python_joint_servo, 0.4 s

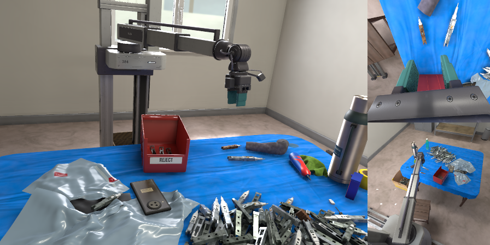R joints -17 238 221 0 -83 102, 894 254 941, 11 3 -99, 99 9 12, 44. Torso joints 653. Base. Camera 1788 -344 1223, -86 37 -34, 36 93 9
arm.servo_j([-0.293, 0.238, 0.221, -0.002, -1.453, 1.773])
arm.gripper.move(0.044)
torso.move(0.653)
base.move(0.000, 0.000, 0.000)

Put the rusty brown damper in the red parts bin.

arm.servo_j([-0.293, 0.238, 0.221, -0.002, -1.452, 1.773])
torso.move(0.605)
